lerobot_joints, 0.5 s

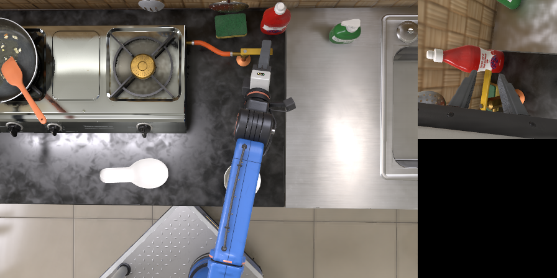R joints -34 11 86 0 29 -96, 988 410 978, 68 45 -58, -42 -41 -81, 46. Camera 743 312 2260, -3 3 -100, 71 -70 -4
{"j1.pos": -33.9, "j2.pos": 10.7, "j3.pos": 86.2, "j4.pos": -0.2, "j5.pos": 28.5, "j6.pos": -96.2, "grip.pos": 36}

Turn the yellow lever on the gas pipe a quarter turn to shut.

{"j1.pos": -33.9, "j2.pos": 11.0, "j3.pos": 86.0, "j4.pos": -0.2, "j5.pos": 28.5, "j6.pos": -96.1, "grip.pos": 8}
